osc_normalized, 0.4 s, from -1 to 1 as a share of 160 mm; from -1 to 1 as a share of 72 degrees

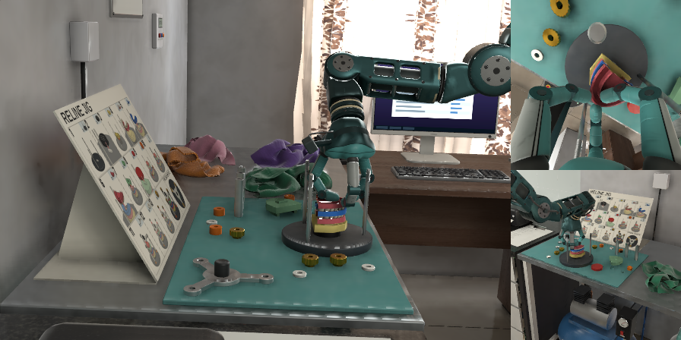R 559 17 82, 0 0 -100, 14 -99 0, 16, tips 0 -16 136, 14 8 135, -14 8 136. Base. Camera 702 1128 400, 2 -97 -23, -100 -3 3

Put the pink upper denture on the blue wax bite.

[0.000, 0.000, 0.000, 0.000, 0.000, 0.000, 0.63, 0.000, -0.050, 0.001, 0.054, 0.028, 0.007, -0.048, 0.021, 0.002, 0.000, 0.000, 0.000]
